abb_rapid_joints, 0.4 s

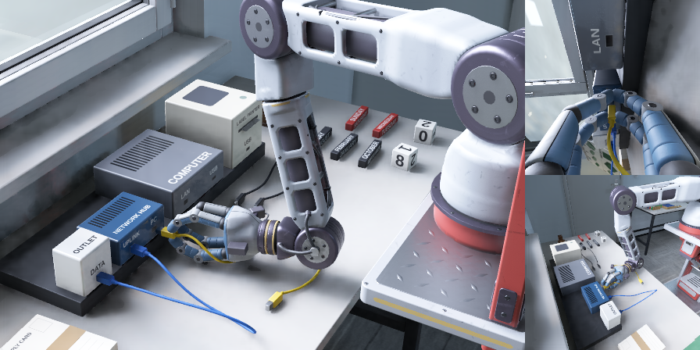R joints 19 91 113 144 104 -12, 741 -37 791, 96 26 -8, -9 -1 -100, 0, tips 18 -3 146, 18 6 146, -18 9 145, -18 -12 145. Torso joints 537. Base. Camera 11 1011 1661, 41 -76 -51, -87 -49 2
MoveAbsJ [19.2,90.5,112.5,144.4,104.1,-12.3], vmax, fine, tool0;
g_MoveTo 0.0;
Set_thumb [18.4,-3.1,145.5];
Set_index [18.4,5.6,146.3];
Set_middle [-18.4,9.3,144.6];
Set_ring [-18.4,-12.1,145.1];
Set_torso [537.4];
Set_base [0.0,0.0,0.0];

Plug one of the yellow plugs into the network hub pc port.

Set_thumb [18.4,30.6,120.2];
Set_index [18.4,-40.5,105.6];
Set_middle [-18.4,-34.5,110.7];
Set_ring [-18.4,32.8,111.2];
Set_base [-0.1,0.1,0.0];
